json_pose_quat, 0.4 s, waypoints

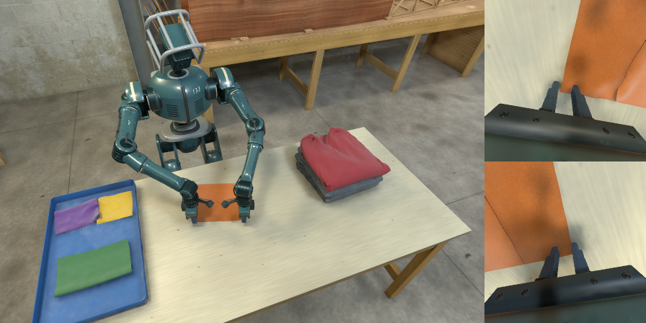R 522 -85 815, -3 1 -100, 96 -29 -3, 25. L 593 130 816, -3 1 -100, -96 29 4, 25. Base. Camera 1325 -137 1938, -67 24 -70, 33 94 0
{"right": {"position": [0.522, -0.085, 0.815], "rotation": [0.011, -0.804, -0.594, 0.008], "gripper": 0.025}, "left": {"position": [0.593, 0.130, 0.816], "rotation": [0.011, 0.596, -0.803, -0.014], "gripper": 0.025}, "base": [0.000, 0.000, 0.000]}

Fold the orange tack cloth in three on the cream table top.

{"right": {"position": [0.525, -0.085, 0.821], "rotation": [0.014, -0.803, -0.595, 0.010], "gripper": 0.044}, "left": {"position": [0.594, 0.129, 0.821], "rotation": [0.010, 0.596, -0.803, -0.015], "gripper": 0.044}}
